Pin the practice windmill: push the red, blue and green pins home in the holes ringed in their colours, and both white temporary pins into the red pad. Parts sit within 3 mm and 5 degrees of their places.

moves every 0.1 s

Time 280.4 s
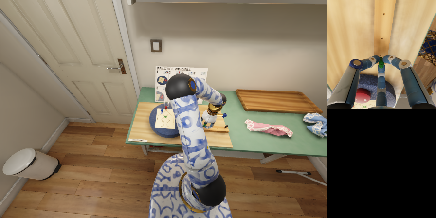C550 R575670352501600501449501414010t500487647i510506647m489506647e517561319 E500550

Rt500506497i496498497m508496496
Rt500506498m507496497
Ri496497498
Rt500505498m506496497
hold
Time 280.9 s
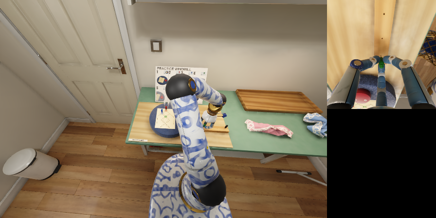C550 R575670352501600501449501414008t500488647i510506646m490506647e517561319 E500550

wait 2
R500500500
R500500501
R500499501
R501498500
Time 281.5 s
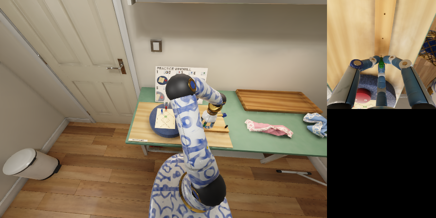C550 R575670352501600501449501414008t500488647i511506647m490506647e517561319 E500550

R501496499
R500494499
R500492500
R500492500
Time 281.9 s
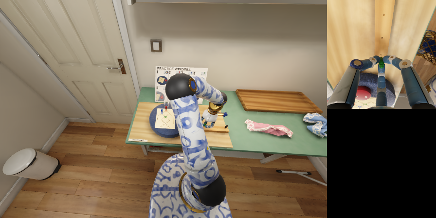C550 R575667352501600501449501414008t500488647i511506647m490506647e517560318 E500550

R500491500
R500491500e496499497
R500491500
R500491500
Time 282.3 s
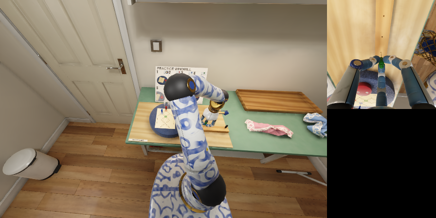C550 R575663352501600501449501414008t500488647i511506647m490506647e516559316 E500550

R500489500
R501487500
R500484500
R500482500
